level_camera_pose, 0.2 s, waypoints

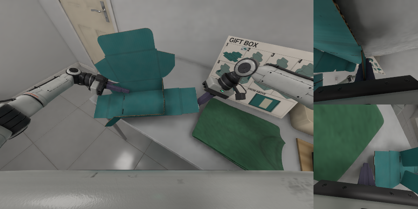R 211 460 327, -42 91 1, -91 -42 3, 0. L -165 432 409, 93 37 -2, 2 0 100, 3. Base. Head 0 54. Camera 495, 0 81 58, 100 0 0
R553615332458591501409458503000 L459608352593537498502500600003 B500500500 E500500

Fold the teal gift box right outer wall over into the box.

R548616332444583502417444502000 L459608352593536498502500600003 E499500
